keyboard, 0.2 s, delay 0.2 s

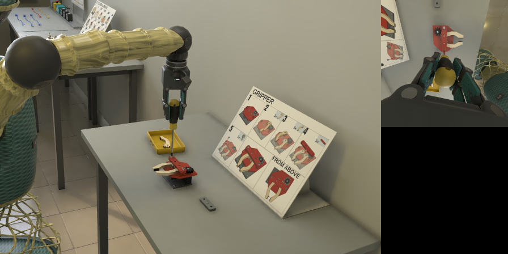R -17 533 1295, 0 100 1, -98 0 -19, 31. Base. Camera 769, 3 41 91, 100 -7 0

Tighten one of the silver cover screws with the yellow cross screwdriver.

> d1 f1 w2 i1 e25 x31
